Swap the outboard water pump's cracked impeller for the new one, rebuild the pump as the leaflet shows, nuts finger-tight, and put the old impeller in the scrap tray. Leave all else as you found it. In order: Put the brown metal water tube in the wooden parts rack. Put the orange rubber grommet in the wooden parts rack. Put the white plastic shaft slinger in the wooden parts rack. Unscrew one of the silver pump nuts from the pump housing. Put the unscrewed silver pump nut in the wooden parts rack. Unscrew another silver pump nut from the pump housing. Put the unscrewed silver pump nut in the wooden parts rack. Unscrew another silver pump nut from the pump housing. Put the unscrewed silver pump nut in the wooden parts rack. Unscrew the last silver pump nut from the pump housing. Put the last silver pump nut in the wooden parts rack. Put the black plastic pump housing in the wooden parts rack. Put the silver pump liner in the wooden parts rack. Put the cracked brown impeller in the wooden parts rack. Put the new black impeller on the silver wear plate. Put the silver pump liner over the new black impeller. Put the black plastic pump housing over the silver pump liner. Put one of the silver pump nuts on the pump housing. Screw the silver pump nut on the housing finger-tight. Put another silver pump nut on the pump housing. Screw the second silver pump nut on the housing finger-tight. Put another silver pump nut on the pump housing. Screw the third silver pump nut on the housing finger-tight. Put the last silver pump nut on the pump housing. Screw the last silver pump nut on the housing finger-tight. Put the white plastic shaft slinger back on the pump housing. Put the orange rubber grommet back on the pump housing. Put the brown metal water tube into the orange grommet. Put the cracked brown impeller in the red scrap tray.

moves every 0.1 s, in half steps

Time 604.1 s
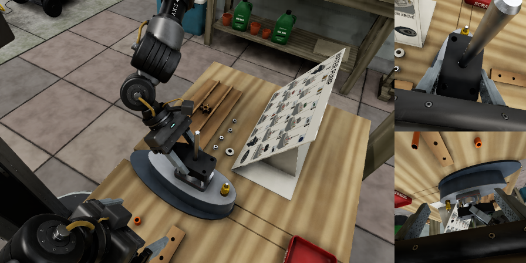C551 R477621292535581547420500559110e418579212 L502631333557576467450500413058e494548410

hold
L500504500
L500510502
L498514502
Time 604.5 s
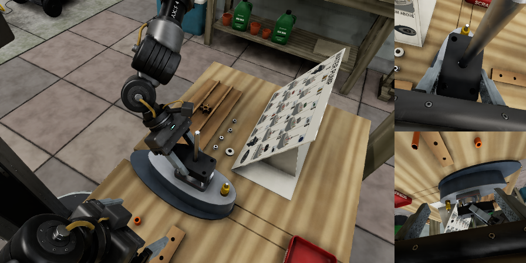C551 R477621292535581547420500559110e418579212 L502633333557576467451500413058e493549411

L498514500
L498510500
L498506500
L500504500
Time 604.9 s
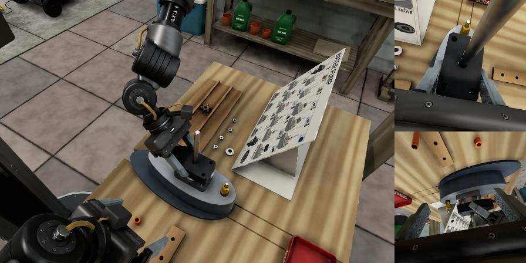C551 R477621292535581547420500559110e418579212 L502635333557576467450500413058e493551411

L500504500
L500504500
L498506500
hold
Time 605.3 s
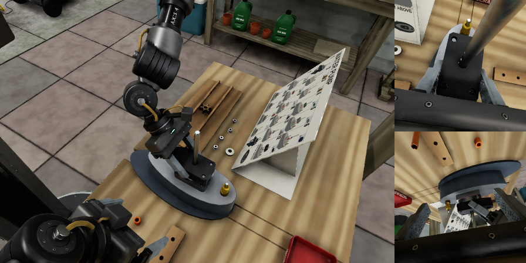C551 R477621292535581547420500559110e418579212 L502636333557576467450500413058e493551411

L496504501
hold
hold
hold
L498502502
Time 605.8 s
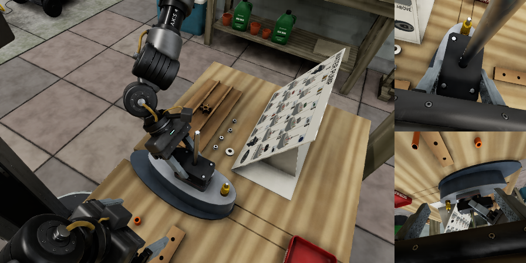C551 R477621292535581547420500559110e418579212 L502637333557575467451500413058e493552411

L500508502
L500508502
L500504500
L498502500
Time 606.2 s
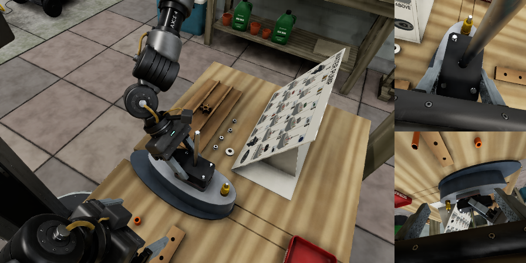C551 R477621292535581547420500559110e418579212 L502638333557576467450500413058e492552411

L498502500
L498502500
L500504498
hold
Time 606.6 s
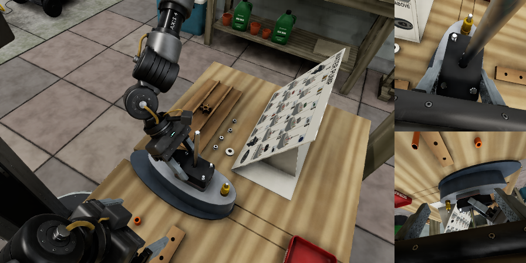C551 R477621292535581547420500559110e418579212 L502639333557576467450500413058e492553410

hold
hold
L498500500
L500502500
L500504500
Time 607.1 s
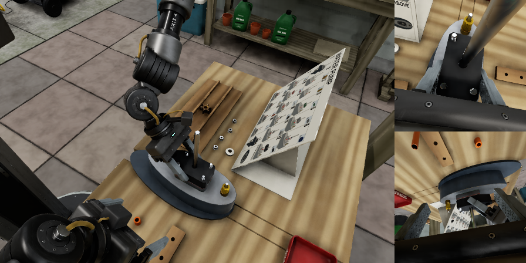C551 R477621292535581547420500559110e418579212 L502640333557576467451500413058e492553410

L500504500
L500504502
L500506502
hold
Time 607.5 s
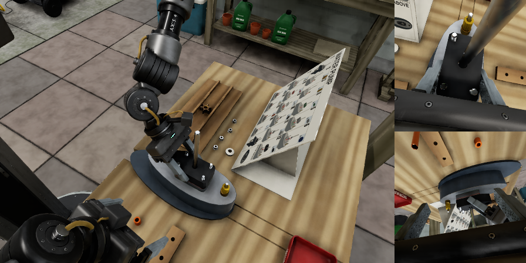C551 R477621292535581547420500559110e418579212 L502640333557575467450500413058e492553410

hold
L500504502
L499502504500500500514
L499502504500500500510
hold
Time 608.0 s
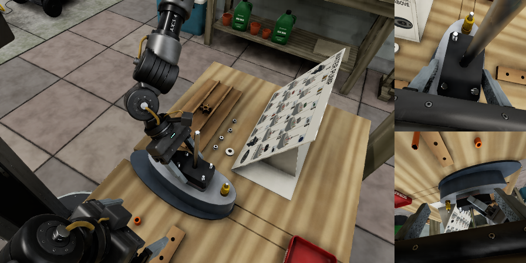C551 R477621292535581547420500559110e418579212 L502641333557575467450500413068e492553411

hold
hold
hold
L494482501e504486499
L489466504
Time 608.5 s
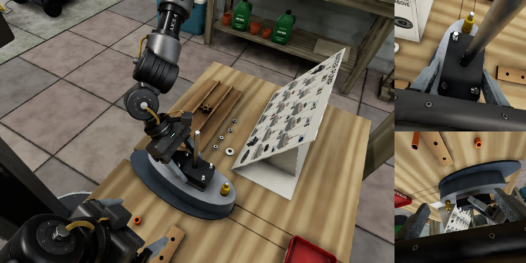C551 R477621292535581547420500559110e418579212 L502640334557575467450500413068e492553411

L482448511
L479444521
L484444536
L498450554502500500488
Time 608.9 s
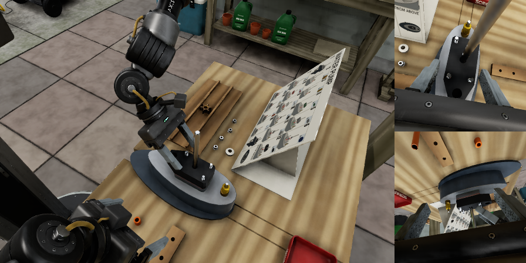C551 R477621292535581547420500559110e418579212 L498629338557575467450500413068e492547415

L518470568502500502500
L535490572503500505476
L551504575506500511500
L558508572508500515479
